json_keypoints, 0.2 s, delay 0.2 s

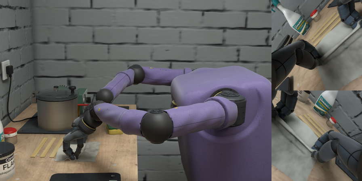R 630 38 16, 1 0 -100, 100 10 1, 0, tips 17 27 105, 26 39 106, 7 39 106. L 631 193 17, 0 1 -100, -100 8 0, 0, tips 17 -32 106, 26 -42 107, 7 -42 107. Camera 416 1348 517, -1 -98 -22, -100 0 1
{"right": {"points": [628.8, 37.3, 136.4, 620.5, 36.8, 16.3, 640.4, 38.7, 16.6], "thumb": [17.4, 27.5, 105.0], "index": [26.3, 38.5, 105.8], "middle": [7.2, 38.6, 105.8]}, "left": {"points": [630.2, 192.5, 137.2, 620.6, 194.2, 17.2, 640.5, 192.5, 17.2], "thumb": [16.8, -31.5, 106.2], "index": [26.3, -42.0, 106.8], "middle": [7.2, -42.0, 106.8]}}

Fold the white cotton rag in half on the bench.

{"right": {"points": [608.0, 35.4, 192.9, 619.0, 36.9, 73.0, 638.6, 38.8, 76.5], "thumb": [20.4, 58.6, 90.8], "index": [26.3, 20.3, 93.1], "middle": [7.2, 28.3, 100.1]}, "left": {"points": [611.2, 195.5, 193.8, 620.1, 195.0, 73.7, 639.8, 193.4, 76.8], "thumb": [20.7, -64.9, 88.4], "index": [26.3, -20.5, 92.8], "middle": [7.2, -29.4, 100.1]}}
